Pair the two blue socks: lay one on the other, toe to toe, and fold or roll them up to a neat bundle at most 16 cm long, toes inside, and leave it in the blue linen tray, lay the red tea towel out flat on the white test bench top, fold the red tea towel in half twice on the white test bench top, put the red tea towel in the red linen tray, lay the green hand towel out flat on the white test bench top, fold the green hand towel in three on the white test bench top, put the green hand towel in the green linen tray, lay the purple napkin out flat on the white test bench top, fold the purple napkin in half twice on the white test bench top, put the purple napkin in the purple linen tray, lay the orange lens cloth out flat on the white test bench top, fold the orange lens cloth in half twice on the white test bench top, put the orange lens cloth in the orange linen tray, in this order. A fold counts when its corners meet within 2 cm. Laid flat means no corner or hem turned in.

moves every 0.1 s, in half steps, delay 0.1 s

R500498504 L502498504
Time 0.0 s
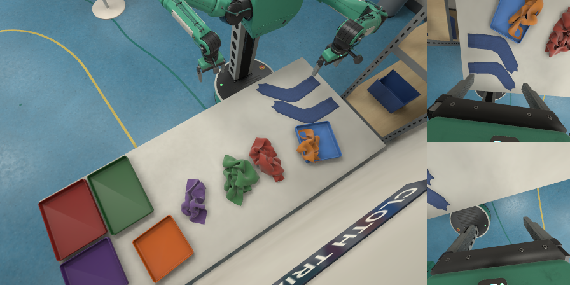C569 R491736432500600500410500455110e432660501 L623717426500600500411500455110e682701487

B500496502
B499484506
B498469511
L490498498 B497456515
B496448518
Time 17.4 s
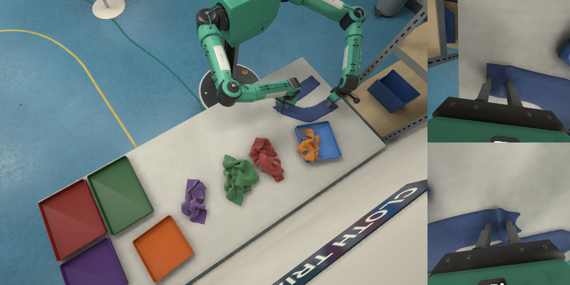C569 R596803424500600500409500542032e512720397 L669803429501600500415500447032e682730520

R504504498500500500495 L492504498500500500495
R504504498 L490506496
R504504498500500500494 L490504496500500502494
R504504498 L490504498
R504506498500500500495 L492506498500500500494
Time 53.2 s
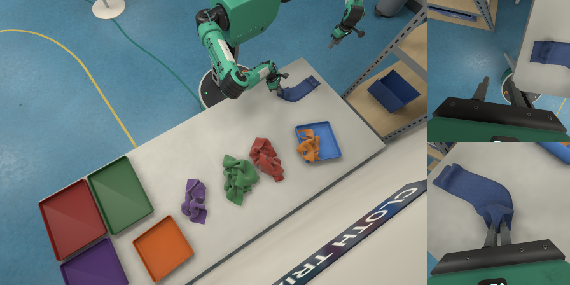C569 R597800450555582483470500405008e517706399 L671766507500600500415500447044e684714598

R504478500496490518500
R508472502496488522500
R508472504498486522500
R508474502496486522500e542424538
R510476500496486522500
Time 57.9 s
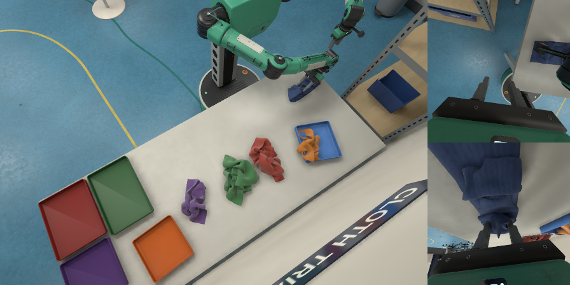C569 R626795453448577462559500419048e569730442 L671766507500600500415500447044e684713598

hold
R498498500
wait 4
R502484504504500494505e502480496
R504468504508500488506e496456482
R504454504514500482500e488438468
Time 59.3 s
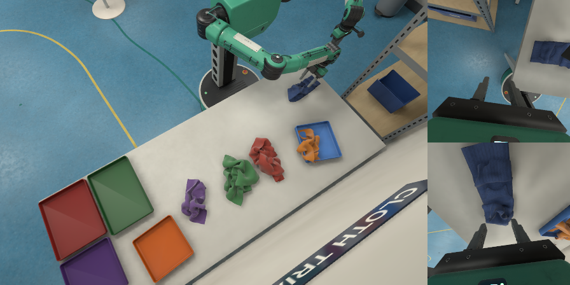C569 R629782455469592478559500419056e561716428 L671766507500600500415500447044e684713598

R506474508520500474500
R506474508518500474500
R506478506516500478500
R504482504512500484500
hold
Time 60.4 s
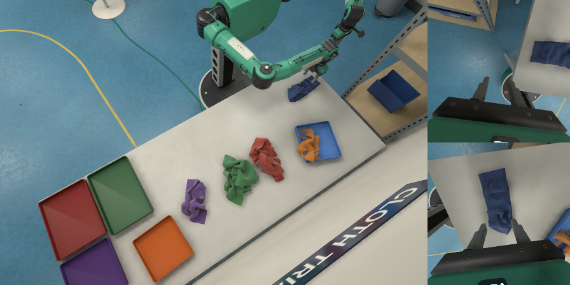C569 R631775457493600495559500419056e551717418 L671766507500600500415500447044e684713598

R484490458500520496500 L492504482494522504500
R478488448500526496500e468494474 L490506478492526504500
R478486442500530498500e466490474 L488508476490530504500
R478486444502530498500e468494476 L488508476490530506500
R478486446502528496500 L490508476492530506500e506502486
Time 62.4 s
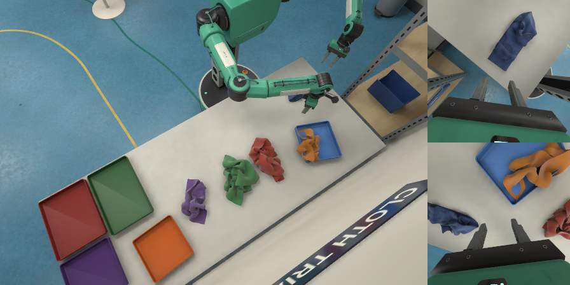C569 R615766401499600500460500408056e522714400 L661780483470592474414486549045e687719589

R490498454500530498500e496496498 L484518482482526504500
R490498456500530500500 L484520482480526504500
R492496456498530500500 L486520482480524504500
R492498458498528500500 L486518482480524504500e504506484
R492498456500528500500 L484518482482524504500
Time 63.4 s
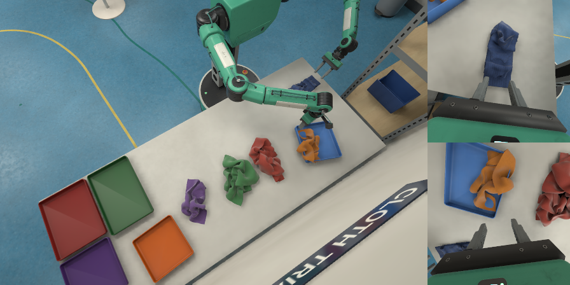C569 R612766378499600501420500441056e521714400 L653793473449578464442500581045e688725582

R494496486 L484520494
R496498496500502498500
hold
hold
R498498502500500500500
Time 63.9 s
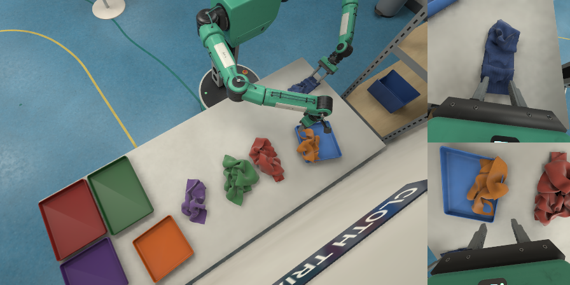C569 R611766374500600500415500447056e521714400 L650798471447576463443500582045e688728580

L498500500
L496502498
L494502498
L494502498
L494502498
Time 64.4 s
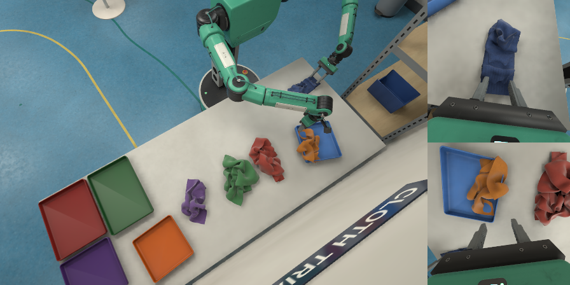C569 R611766375500600500415500447056e521714400 L649799471447577463443500582045e689728579

L494504498
L494504498
L494502498
L494502498
L494502498
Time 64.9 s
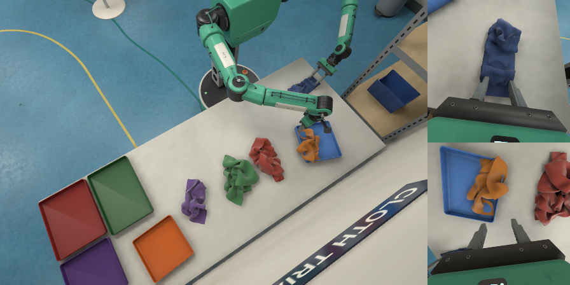C569 R611766375500600500415500447056e521714400 L648800470447576463443500582045e689729578

L494502498
L494502498
L496502500
hold
hold
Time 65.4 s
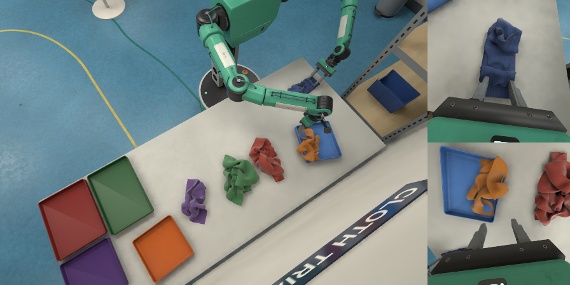C569 R611766375500600500415500447056e521714400 L648801469447576463443500582045e689730578

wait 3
L496502500
hold
L494502500
hold
hold
L496504498500500500490
L496504498500500500490
L496504500500500500490
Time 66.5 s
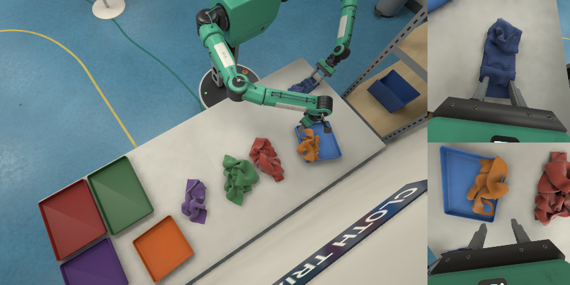C569 R611766375500600500415500447056e521714400 L647801469447576463443500582036e689730577

hold
L496504500502500500490
L496504500502500500490
hold
hold
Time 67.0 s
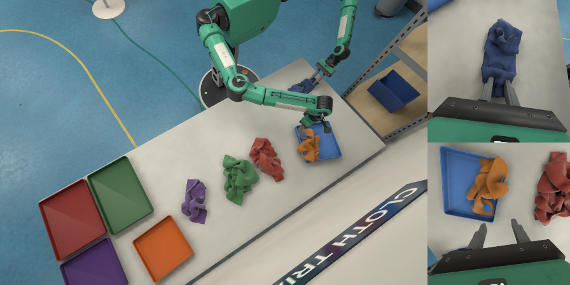C569 R611766375500600500415500447056e521714400 L647801469447576463442500582025e689730577

L496504500500500498490
L496506498500500498490
L496504500502500500503
hold
L496506500500500500491
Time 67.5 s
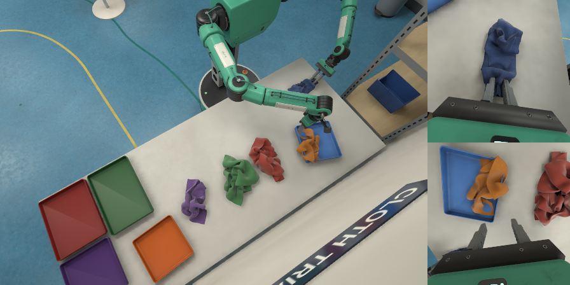C569 R611766375500600500415500447056e521714400 L647801469447576463442500582019e689730577

hold
hold
hold
L496504500502500500495
L496506500502500498495
hold
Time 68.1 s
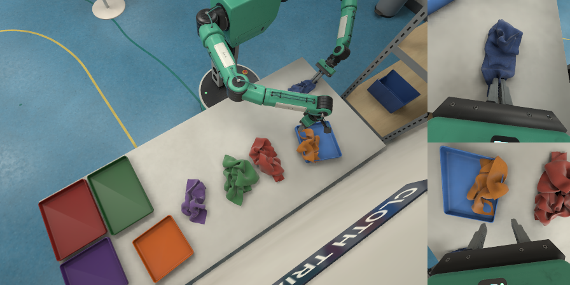C569 R611766375500600500415500447056e521714400 L647801469447576462442500582005e689730577

hold
hold
L496504500500500500490
hold
hold
hold
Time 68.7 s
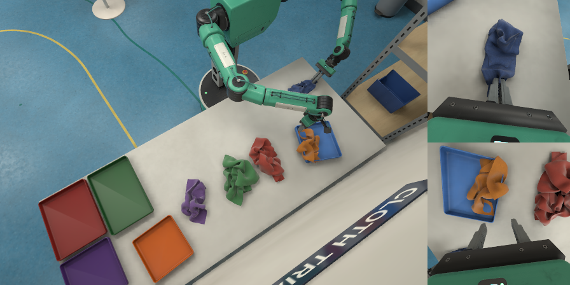C569 R611766375500600500415500447056e521714400 L647801469448576462442501582004e689730577

hold
L494488498508500492500
L490472496514500482500
L488462494516502476500
L486464494516502478500
L486466494516500478500
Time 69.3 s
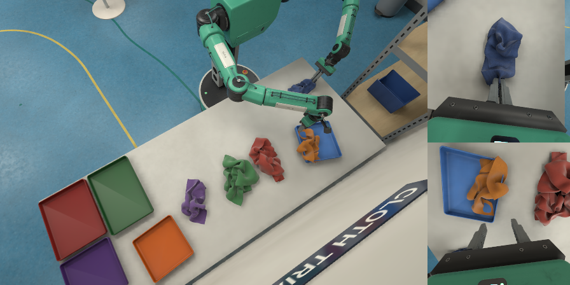C569 R611766374500600500415500447056e521714400 L645795467459587471443500582004e690727571

L486470494516500478500
L484470492516500478500
L482472490516500478500
L480474488516500476500e502480432
L478476488516500476500
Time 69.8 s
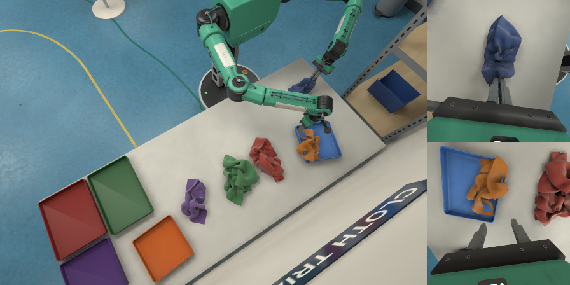C569 R611766375500600500415500447056e521713400 L642788465478596485442500582004e691723558

L478478488516500478500
L476480488516500478500
L476480486516500478500
L476482486516500478500
L476486488516500478500
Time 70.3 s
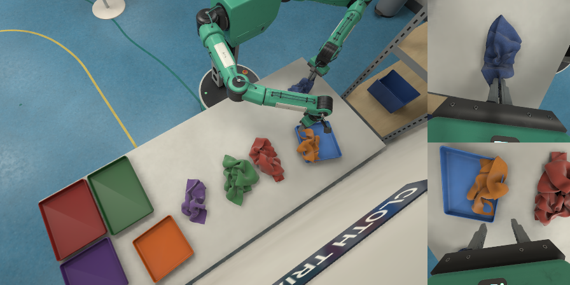C569 R611766374500600500415500447056e521713400 L636783461499600499442500582004e689718538

L476488488514500478500
L476490486514500478500
L476492486516500478500e470480418
L476494486516500478500
L476496488516502478500
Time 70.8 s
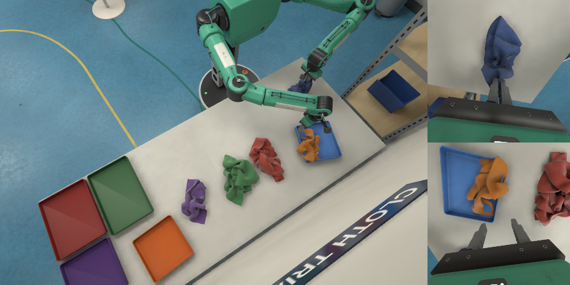C569 R611766374500600500415500447056e521713400 L631781458517598512442500582004e684715522

L476498488516502478500
L476500488516500478500e456480426
L478504488514500478500e450464426
L480506488514500478500e446462428
L480508490516500478500e440464430
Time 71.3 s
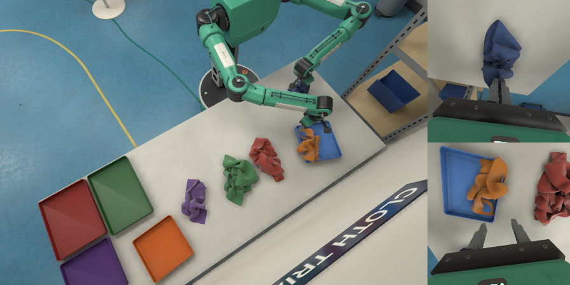C569 R611766374500600500415500447056e521713400 L625782454538588527443500582004e670707498

Re506498502 L482510492516500478500e438468434
L484512492514500478500e436474438
L486514494514500478500e432476440
L486520496516500478500e430486442
L488522494516500478500e436506450
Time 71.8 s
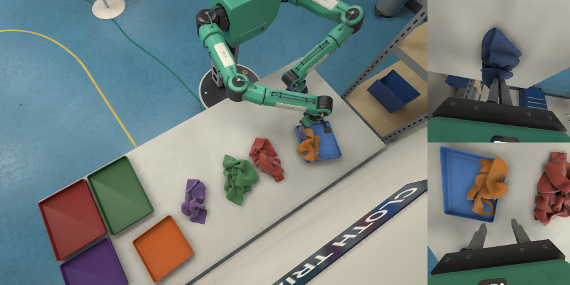C569 R611766374500600500415500447056e521713400 L621786452555574539442500582004e653699482

L490528496514500480500e444526456
L492532498514500480500
L496518500
L498508502502502496500
hold
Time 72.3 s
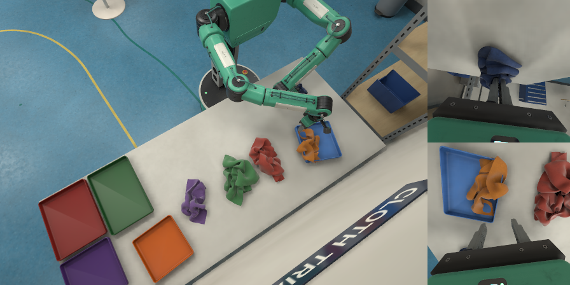C569 R611766374500600500415500447056e521712400 L619792451564562545442500582004e643705474

L500498504500500500500
L500498502500500500514
L498500500500500500513
L496500500500500500515
L494498500
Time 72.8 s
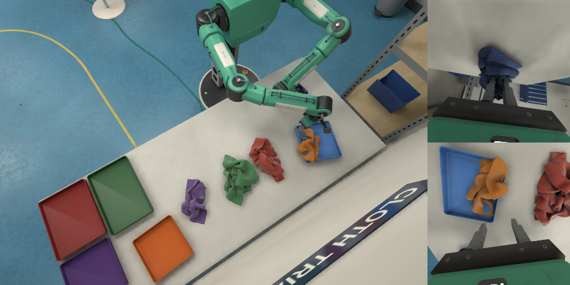C569 R611766374500600500415500447056e521713400 L619792450565561545443500582017e642705474

L494498498500500500520
L494498498
L494498498500500500513
hold
L496498500
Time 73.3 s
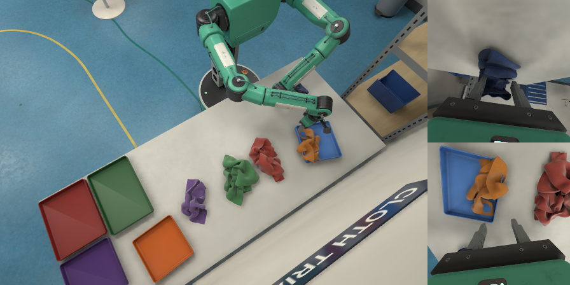C569 R611766374500600500415500447056e521713400 L618792449565561545443500582056e641705473

L496498500
hold
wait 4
L502500504
hold
hold
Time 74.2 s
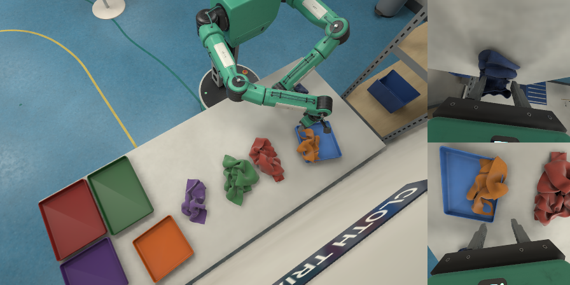C569 R611766374500600500415500447056e521713400 L617792449565561545443500582056e641705473

hold
L498492500494496502505
L494486498488494506507
L490480496482490508500
L488476494476486510506
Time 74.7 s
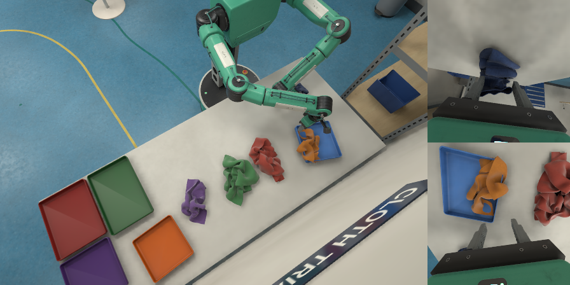C569 R611766374500600500415500447056e521713400 L617790449562566544440503580063e644703475

L488472492474484512500
L488474494476484512500
L492478496478482508500
L496484498480478506505
L500488500484474506500e522490518
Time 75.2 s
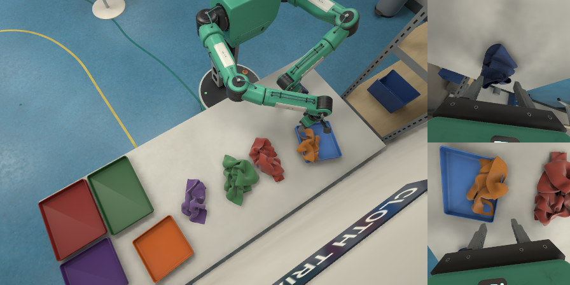C569 R611766374500600500415500447056e521713400 L614785447550578537429513570069e650699480

L504490502486474506500
L506490502484474504500
L504490504484472504505
L504490504486472506500
L504490504486472506500
